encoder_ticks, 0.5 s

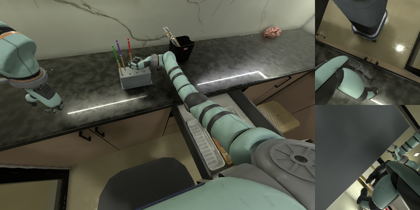R joints 63 15 1 46 130 -90 -146, 685 -41 327, 71 70 1, -70 71 1, 5, tips 15 26 90, 15 52 91, 6 36 61. L joints 93 72 -67 120 -132 130 92, 430 269 378, 22 74 -63, 24 59 77, 21, tips 13 -23 104, 17 -56 106, 3 -56 105. Torso joints 196. Base. Camera 164 -22 682, 50 -19 -84, -28 -96 5
2759,2216,2059,2575,3531,1027,383,5,15,26,90,15,52,91,6,36,61,3108,2868,1285,3416,542,3527,3098,21,13,-23,104,17,-56,106,3,-56,105,196,0,0,2048

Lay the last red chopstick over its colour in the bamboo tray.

2769,2215,2062,2556,3533,1022,375,7,15,25,91,15,54,92,6,36,62,3108,2868,1285,3416,542,3527,3098,21,13,-23,104,17,-56,106,3,-56,105,196,0,0,2048
